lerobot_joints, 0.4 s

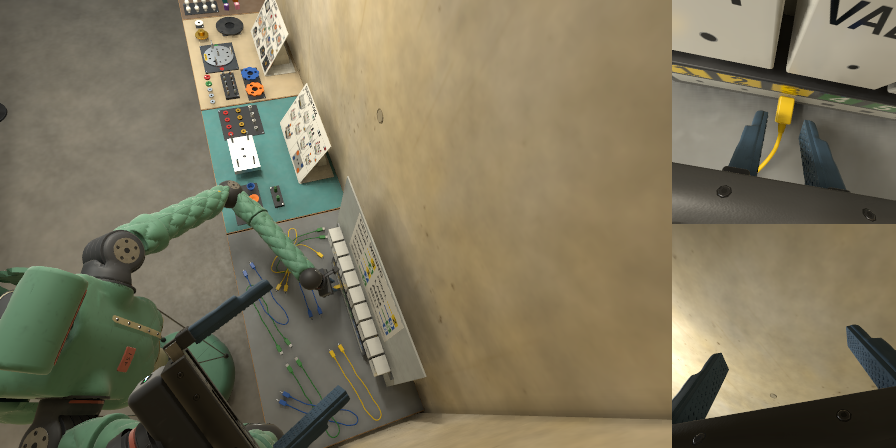R joints 113 1 0 83 42 -102 31, 635 -122 2121, 77 64 0, 59 -72 -36, 110. L joints 39 50 -57 109 29 -78 67, 782 310 918, 50 13 -86, 26 -97 0, 31. Torso joints 840. Base. Camera 636 -172 2463, 9 45 -89, 100 -1 10
{"right_j1.pos": 112.9, "right_j2.pos": 1.2, "right_j3.pos": 0.3, "right_j4.pos": 82.7, "right_j5.pos": 41.7, "right_j6.pos": -101.8, "right_j7.pos": 30.8, "right_grip.pos": 100, "left_j1.pos": 38.8, "left_j2.pos": 50.1, "left_j3.pos": -56.6, "left_j4.pos": 109.3, "left_j5.pos": 29.5, "left_j6.pos": -77.8, "left_j7.pos": 67.1, "left_grip.pos": 28, "t1.pos": 840.1, "forward.pos": 0.0, "left.pos": 0.0, "turn_left.pos": 0.0}

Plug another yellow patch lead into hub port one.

{"right_j1.pos": 112.9, "right_j2.pos": 1.2, "right_j3.pos": 0.3, "right_j4.pos": 82.7, "right_j5.pos": 41.7, "right_j6.pos": -101.8, "right_j7.pos": 30.7, "right_grip.pos": 100, "left_j1.pos": 37.9, "left_j2.pos": 59.2, "left_j3.pos": -57.5, "left_j4.pos": 116.0, "left_j5.pos": 39.6, "left_j6.pos": -65.3, "left_j7.pos": 46.9, "left_grip.pos": 28, "t1.pos": 840.0, "forward.pos": 0.0, "left.pos": 0.0, "turn_left.pos": 0.0}
